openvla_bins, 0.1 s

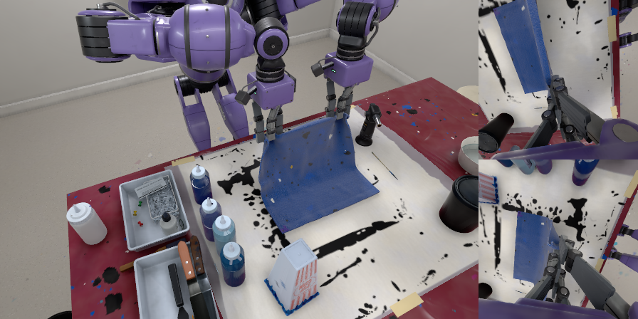R 80 -66 786, 7 74 67, -40 -60 70, 0. L 277 -128 838, 6 74 66, -39 -60 70, 0. Camera 708, -3 -69 -72

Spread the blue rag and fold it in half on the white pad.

132 141 130 125 129 127 0 132 141 129 125 129 127 0
